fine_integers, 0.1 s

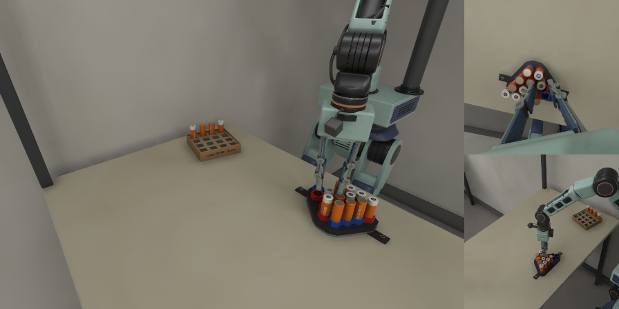R 489 221 102, 0 0 -100, 52 -85 0, 32. Base. Camera 978 472 462, -54 -68 -50, -78 62 0
48949,22077,10201,30225,8516,27,3209,0,0,0

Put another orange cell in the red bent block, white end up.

48936,21978,10900,30217,8509,47,3212,2,-1,-1
